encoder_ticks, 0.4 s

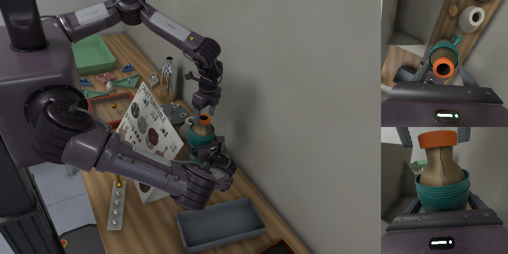R joints 62 29 -110 61 19 49 69, 562 6 923, 8 98 -16, 100 -8 0, 103. L joints 109 1 -121 68 -67 28 88, 564 6 1037, 0 0 -100, 94 35 0, 76. Torso joints 811. Base. Camera 81 -700 1697, 40 66 -64, 89 -46 8
2750,2384,798,2738,2265,2606,2831,103,3287,2057,668,2820,1281,2372,3050,76,811,0,0,2048

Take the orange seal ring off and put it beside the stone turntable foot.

2751,2383,797,2739,2264,2605,2832,93,3286,2057,670,2822,1278,2375,3051,36,811,0,0,2048
